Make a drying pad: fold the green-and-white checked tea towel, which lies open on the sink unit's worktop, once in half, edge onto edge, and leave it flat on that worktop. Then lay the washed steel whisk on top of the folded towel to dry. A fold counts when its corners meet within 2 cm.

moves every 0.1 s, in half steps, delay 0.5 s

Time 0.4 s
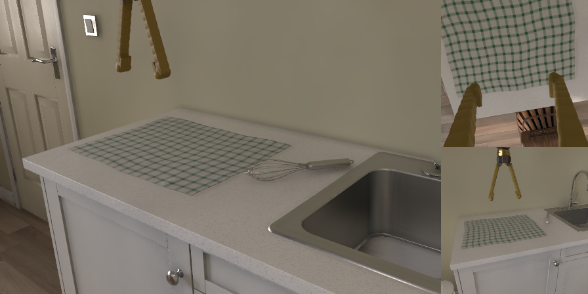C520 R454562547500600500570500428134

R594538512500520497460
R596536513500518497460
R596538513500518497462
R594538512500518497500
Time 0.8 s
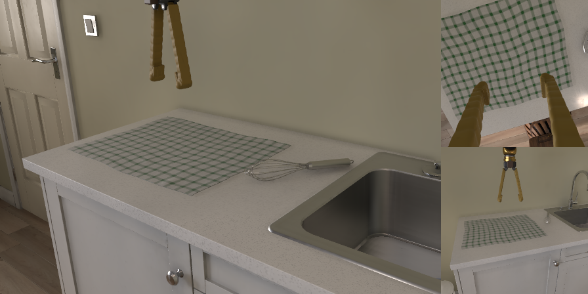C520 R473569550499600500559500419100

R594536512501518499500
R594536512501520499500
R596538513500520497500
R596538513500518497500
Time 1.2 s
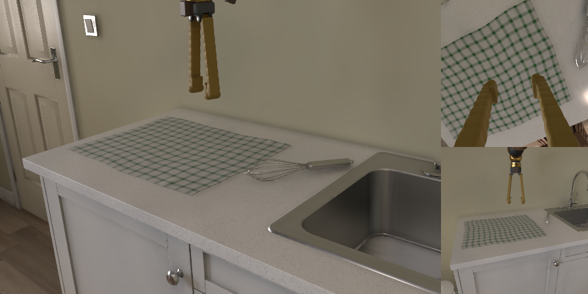C520 R495577553499600500546500411064

R594538512500518497500
R594538512500518497500
R586534511500518497500
R573530509502520496500
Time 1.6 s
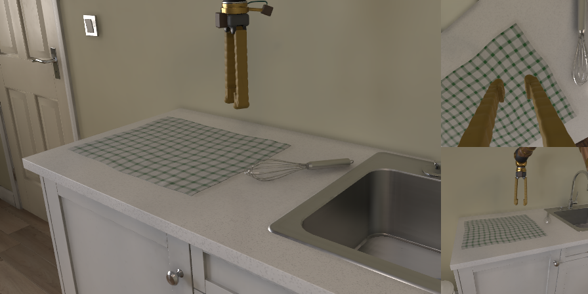C520 R515585555498600500532500405044

R556522509502520496500
R541516506501518499500
R524508503501514499500
hold
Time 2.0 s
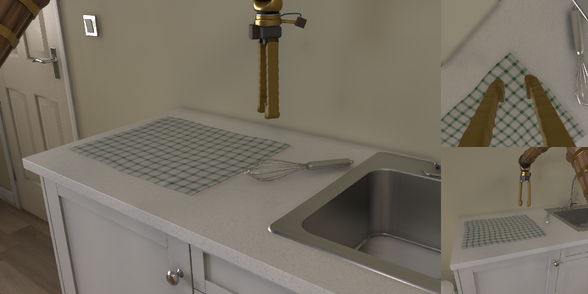C520 R536594558499600499519500402044

hold
hold
hold
R490516504
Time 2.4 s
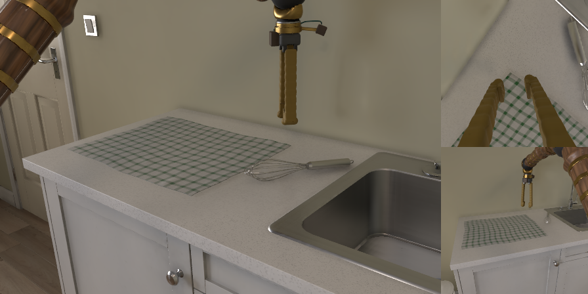C520 R546598559499600500505500400044

R481534506
R474550507
R473556506
R483552505500502500500
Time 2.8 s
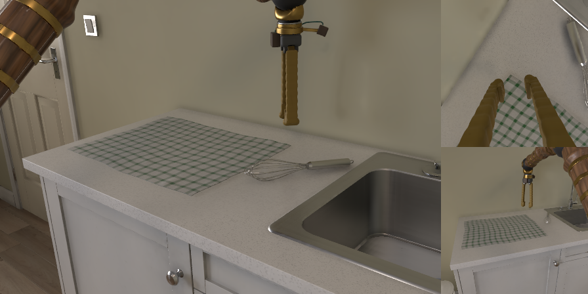C520 R546598559500600500505500400044

R491542502
R496530501
R499516501
R500506500
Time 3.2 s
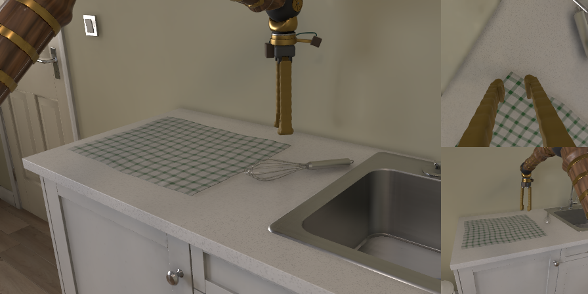C520 R540608561500600500505500400044

hold
hold
R500504500
R500508500
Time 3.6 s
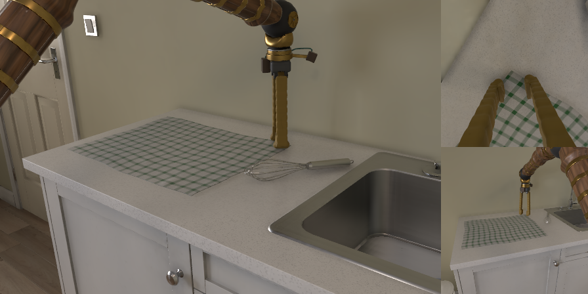C520 R539615561500600500504500400044

R499506499
hold
R500504500
hold
R500504500500500500494
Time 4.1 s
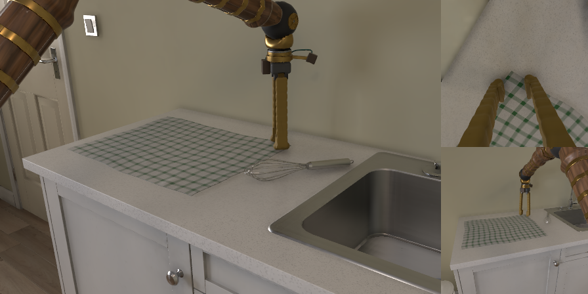C520 R539616561500600500504500400044

R500506500
R500508500500500500490
hold
R500506500500500500490
R499508499500500500490
R499508499500500500490
R500508500500500500490
R500508500500500500490
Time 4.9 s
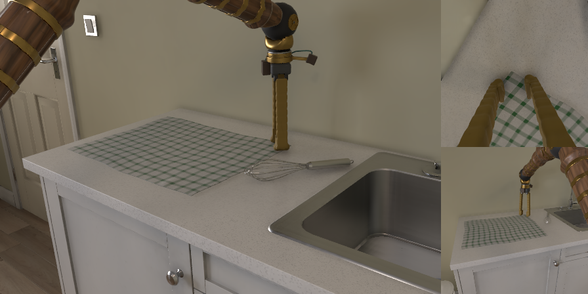C520 R539616561500600500504500400042

hold
R500508500500500500494
hold
R499506499500500500495
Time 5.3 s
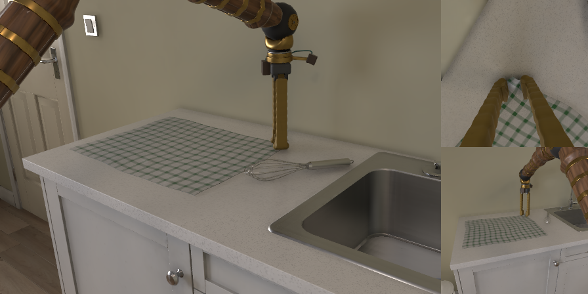C520 R539616561500600500504500400023

R499508499
hold
hold
R500506500
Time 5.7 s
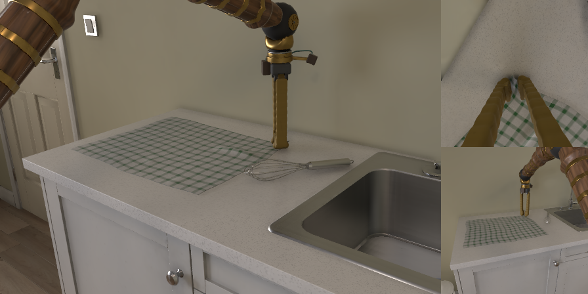C520 R540616561500600500504500400011

R500508500
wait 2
R489498502
R477486504500502497500
R463468507500508492495
R451456509501514489500
R440456511499516487500
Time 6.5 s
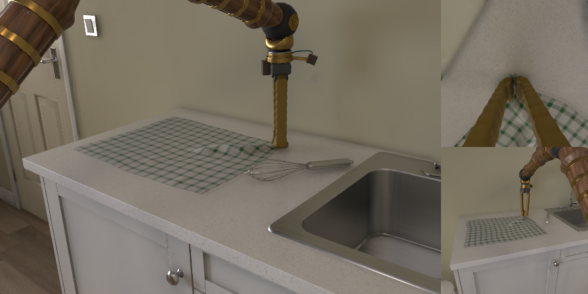C520 R539616561500600500504500400005

R430464512498516486500
R422472512498518486500
R416482511498518486500
R416490511498516486500
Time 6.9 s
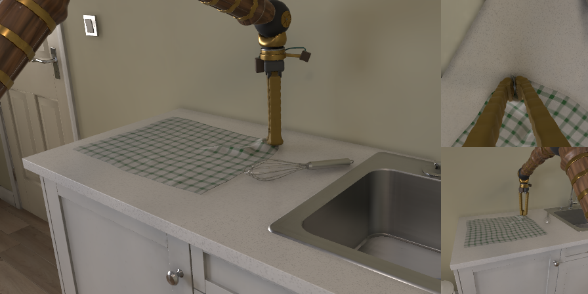C520 R533611562504600500500500400004

R416494508496516487500
R416496508498518489500
R415500510496518487500
R416500511495516488500
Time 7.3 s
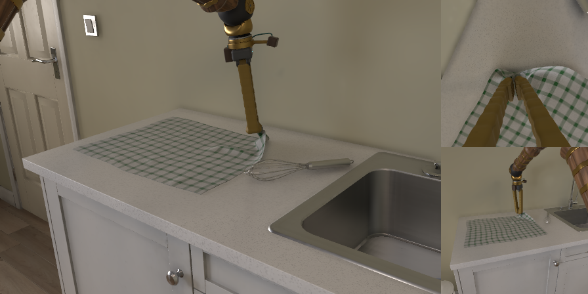C520 R517604565515599498487500401001

R416500511495516488500
R416502511495518488500
R416504511493518490500
R416504511493516490500
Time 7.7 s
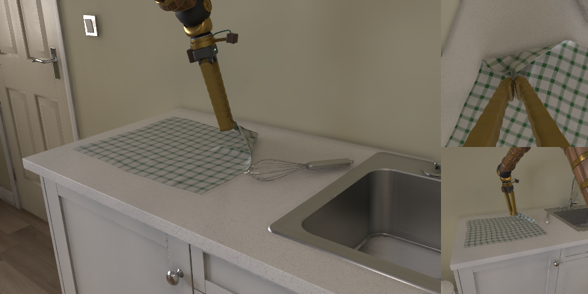C520 R499603567525597494474501403001

R416504511492516488500
R417504513492518488500
R419506514493518490500
R420506521493516490500
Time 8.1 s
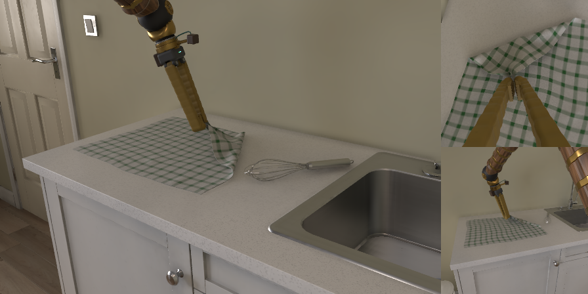C520 R480604570534593487462501408001

R423506531491516490500
R431504546491518490500
R442504558491518490500
R457500569491518490500
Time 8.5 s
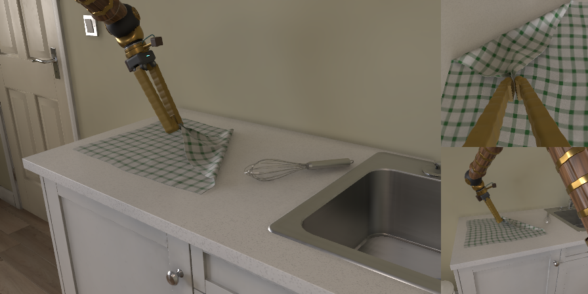C520 R461605572540589477450501413001

R469500576491518490500
R485498581489516491500
R497498583489516491500
R507496582492512491500
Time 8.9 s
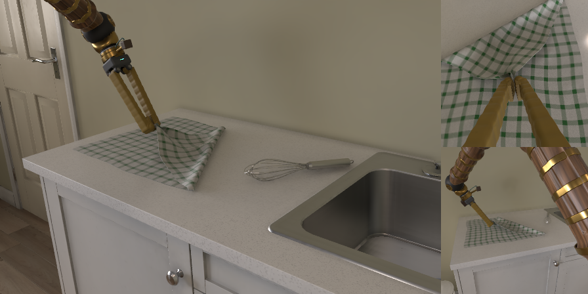C520 R445606581544583467440501420000

R514496581495506494500
R523494582500502497500
R530494578504500496500
R537494574509498495500
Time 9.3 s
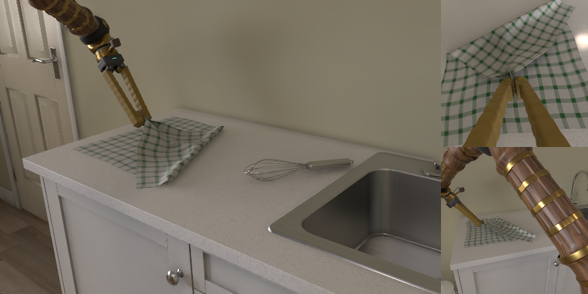C520 R439605598545577455430500429000

R542498573510498493500
R546498569510498493500
R545500562510498493500
R537500547510498493500
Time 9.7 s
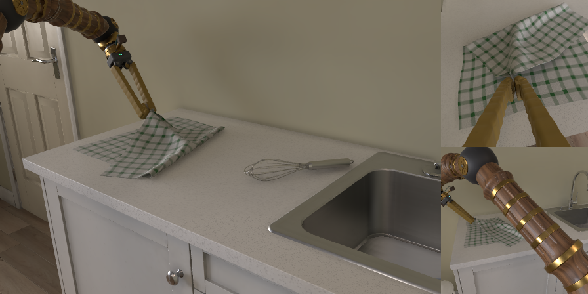C520 R442604616545575452426500433000

R528500534510498493500
R517498519
hold
hold
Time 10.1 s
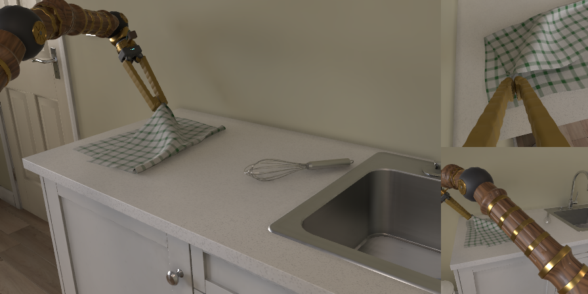C520 R451603631547577457426508433000

hold
hold
hold
hold
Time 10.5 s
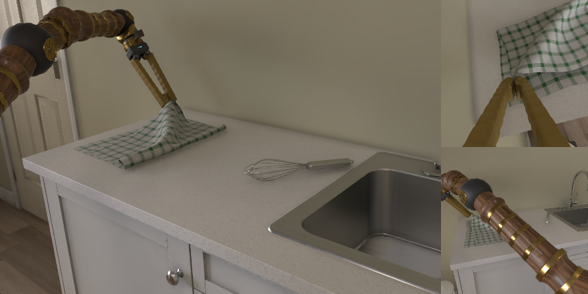C520 R455604638549578462427513433000

hold
R497500511507500502500
R492504524511500503500
R488508535512500505500
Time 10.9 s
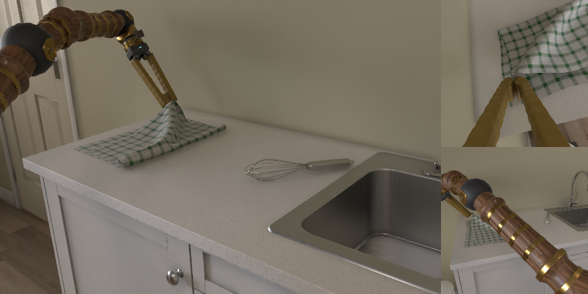C520 R456604638550578462427514433000

R484516542514500506500
R485524537514500506500
R487532528512498505500
R492528515
R494518505504500502530
